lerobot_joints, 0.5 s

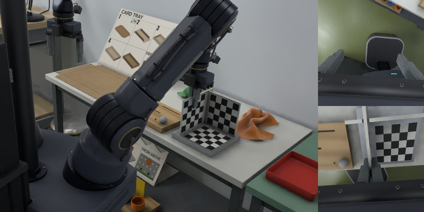R joints 19 31 26 94 -37 64 40, 487 -247 123, -1 0 -100, -30 -95 0, 3. L joints -24 8 -12 106 -19 72 19, 384 204 230, 0 0 -100, 0 -100 0, 110. Torso joints 481. Camera -617 -612 660, 82 37 -43, 44 -90 7
{"right_j1.pos": 18.9, "right_j2.pos": 31.4, "right_j3.pos": 25.8, "right_j4.pos": 94.0, "right_j5.pos": -37.3, "right_j6.pos": 64.4, "right_j7.pos": 39.9, "right_grip.pos": 3, "left_j1.pos": -23.6, "left_j2.pos": 7.8, "left_j3.pos": -11.8, "left_j4.pos": 106.1, "left_j5.pos": -19.1, "left_j6.pos": 71.6, "left_j7.pos": 18.7, "left_grip.pos": 100, "t1.pos": 480.9}

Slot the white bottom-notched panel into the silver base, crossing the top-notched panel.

{"right_j1.pos": 19.2, "right_j2.pos": 31.4, "right_j3.pos": 25.9, "right_j4.pos": 94.1, "right_j5.pos": -37.0, "right_j6.pos": 64.0, "right_j7.pos": 39.5, "right_grip.pos": 23, "left_j1.pos": -23.6, "left_j2.pos": 7.8, "left_j3.pos": -11.8, "left_j4.pos": 106.1, "left_j5.pos": -19.1, "left_j6.pos": 71.6, "left_j7.pos": 18.7, "left_grip.pos": 100, "t1.pos": 480.9}
